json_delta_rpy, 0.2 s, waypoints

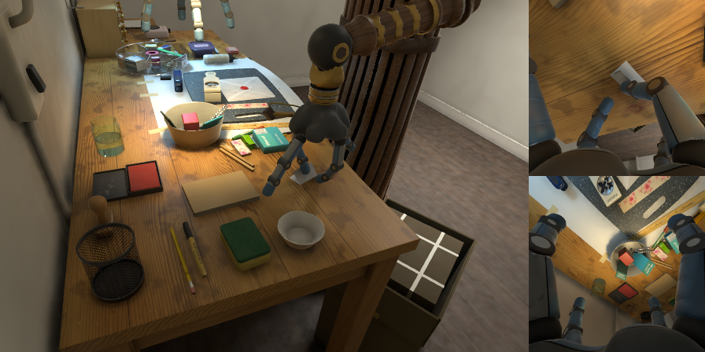R 583 73 277, 0 0 -100, 0 100 0, 195, tips 0 -110 179, 109 0 179, 0 109 179, -109 0 179. L 392 467 32, -1 3 -100, 35 -93 -4, 23, tips 0 22 179, 146 0 157, 0 -21 179, -144 0 160. Camera 754 1012 489, -32 -74 -60, -93 36 5

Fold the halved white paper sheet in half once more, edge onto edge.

{"right": {"position": {"x": -0.1, "y": -0.5, "z": -0.1}}, "left": {"position": {"x": 0.8, "y": 0.6, "z": 15.8}, "rotation": {"roll": -0.6, "pitch": -0.5, "yaw": -0.1}, "thumb": {"thumb_x": 0.0, "thumb_y": -1.0, "thumb_z": 0.0}, "index": {"index_x": -0.3, "index_y": 0.0, "index_z": 0.4}, "middle": {"middle_x": 0.0, "middle_y": 0.6, "middle_z": -0.1}, "ring": {"ring_x": -1.8, "ring_y": 0.0, "ring_z": -1.7}}}
